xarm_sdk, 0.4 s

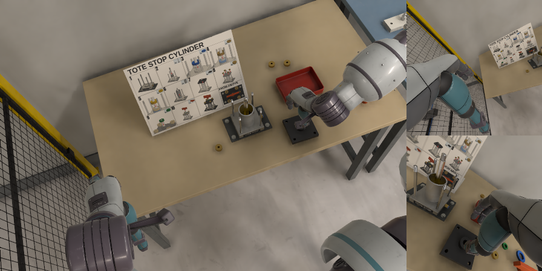R 608 -81 118, 4 -1 -100, 97 -22 4, 61, tips 21 17 153, 34 98 155, 9 98 154. L 433 550 596, 0 0 -100, -100 0 0, 119, tips 21 14 152, 30 -130 154, 6 -130 154. Base. Camera 121 444 1350, 44 -14 -89, -52 -85 -12
right.set_servo_cartesian([607.7, -80.8, 118.1, 177.7, -0.2, 77.0])
right.set_gripper_position(436)
right.move_thumb(21.2, 16.7, 153.1)
right.move_index(33.7, 98.3, 154.7)
right.move_middle(9.2, 97.8, 154.3)
left.set_servo_cartesian([433.4, 550.4, 595.9, 180.0, 0.0, -90.0])
left.set_gripper_position(850)
left.move_thumb(21.4, 13.5, 151.9)
left.move_index(29.9, -129.6, 153.6)
left.move_middle(5.8, -130.1, 154.5)
base.move(0.0, 0.0, 0.0)

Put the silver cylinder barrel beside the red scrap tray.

right.set_servo_cartesian([653.5, -28.8, 183.4, 178.2, -0.1, 77.1])
right.set_gripper_position(574)
right.move_thumb(21.3, 7.7, 153.1)
right.move_index(33.8, 107.2, 154.7)
right.move_middle(9.2, 107.9, 154.3)
left.set_servo_cartesian([433.9, 550.8, 595.6, 180.0, 0.0, -90.0])
base.move(-0.2, 0.1, 0.0)
